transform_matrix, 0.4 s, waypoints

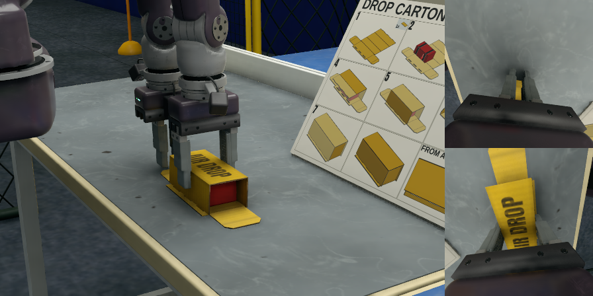R 387 -19 34, 0 0 -100, -100 4 0, 63. L 390 125 19, 0 2 -100, 100 -4 0, 16. Base. Camera -74 -965 416, 44 84 -31, 88 -47 -3
right matrix: -0.035 -0.999 -0.001 0.387 -0.999 0.035 -0.001 -0.019 0.002 0.001 -1.000 0.034; gripper: 0.063
left matrix: 0.037 0.999 0.001 0.390 0.999 -0.037 0.016 0.125 0.016 0.000 -1.000 0.019; gripper: 0.016
base: 0.000 0.000 0.000

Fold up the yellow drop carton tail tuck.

right matrix: -0.036 -0.999 0.000 0.387 -0.999 0.036 -0.001 -0.019 0.001 0.000 -1.000 0.034; gripper: 0.060
left matrix: 0.038 0.999 0.001 0.390 0.999 -0.038 0.017 0.129 0.017 0.000 -1.000 0.013
